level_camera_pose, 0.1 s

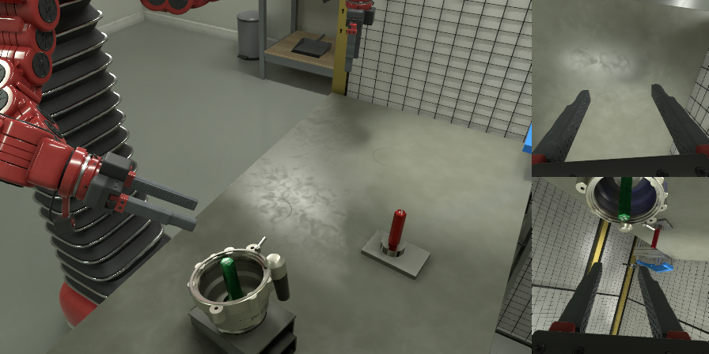R -116 441 490, 89 46 2, -11 18 98, 46. L 220 476 1116, 0 100 0, 34 0 94, 80. Camera 713, 0 61 79, 100 1 0
R471610373589546502489518598046 L555619529500600500534500594080

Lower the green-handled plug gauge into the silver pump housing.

done
